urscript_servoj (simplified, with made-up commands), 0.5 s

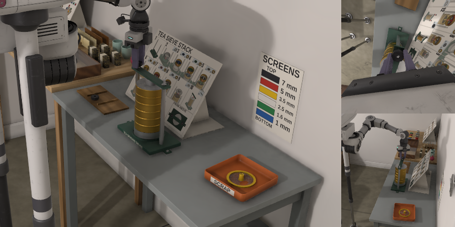R joints -83 111 92 112 71 80 -143, 649 199 255, 0 0 -100, 89 45 0, 29. Torso joints 683. Base. Camera -330 -1236 959, 55 70 -46, 80 -60 5
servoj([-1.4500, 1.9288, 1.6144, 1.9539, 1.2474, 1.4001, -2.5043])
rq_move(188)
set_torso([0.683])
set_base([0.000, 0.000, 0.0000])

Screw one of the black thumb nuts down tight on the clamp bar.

servoj([-1.4491, 1.8194, 1.5423, 1.9552, 1.3271, 1.5064, -1.4346])
rq_move(212)
set_base([0.000, 0.000, -0.0001])
